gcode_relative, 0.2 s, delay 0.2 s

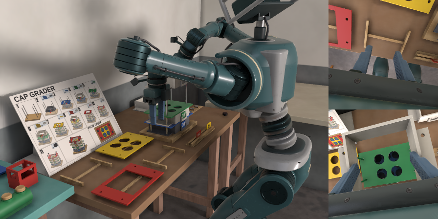R 421 -86 254, 56 0 -83, 0 -100 0, 103. L 327 184 162, 0 0 -100, 0 -100 0, 45. Base. Camera -259 1159 584, 47 -82 -32, -87 -49 0

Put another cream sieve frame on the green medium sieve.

T1 G91 G1 X-2.7 Y0.7 Z-6.3 A0.3 B-0.4 C0.0 S107.9
